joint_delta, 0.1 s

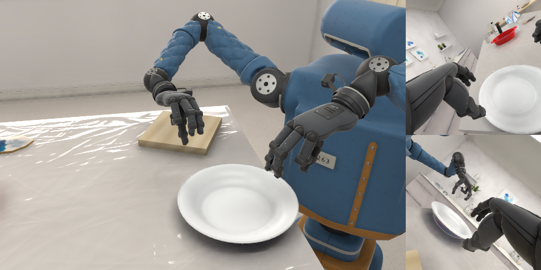R joints 42 120 -43 125 25 45 64, 414 -315 102, 42 56 -71, 29 66 69, 59, tips 17 10 124, 27 87 125, 6 85 124, -13 40 66. L joints 117 20 -72 121 62 -88 80, 468 -43 146, 26 -18 -95, -88 37 -31, 67, tips 17 -4 124, 27 -89 125, 6 -87 125, -13 -40 67. Torso joints 245. Camera 982 119 499, -72 -50 -49, -57 82 0

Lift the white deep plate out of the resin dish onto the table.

R513498482521509476479493t500502500i500497500m500498500r500500501 L463551498567447556473493t500496500i500505500m500504500r500500500
